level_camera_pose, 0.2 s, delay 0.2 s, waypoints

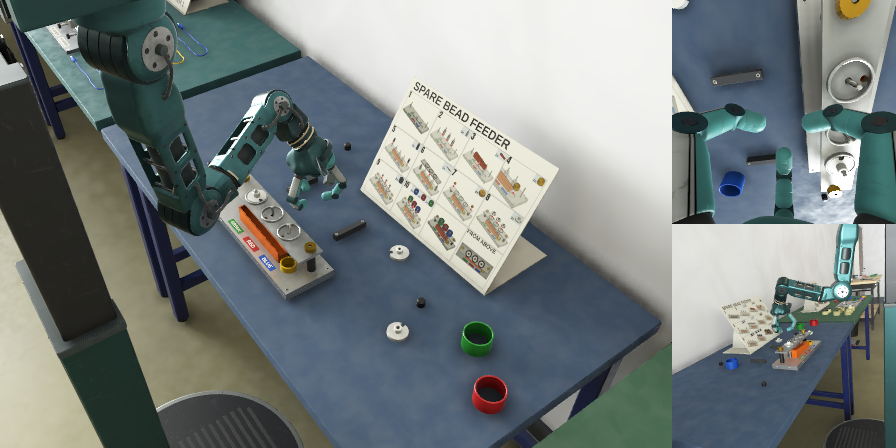R -67 969 1108, -1 100 0, -100 -1 6, 42, tips 0 -29 136, 25 15 137, -25 15 137. Base. Camera 1078, -1 69 73, 100 1 0
R483742527499600500400499506042t500500500i500500500m500500500 B500500500

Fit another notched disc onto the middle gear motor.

R506747520500600500404500529042
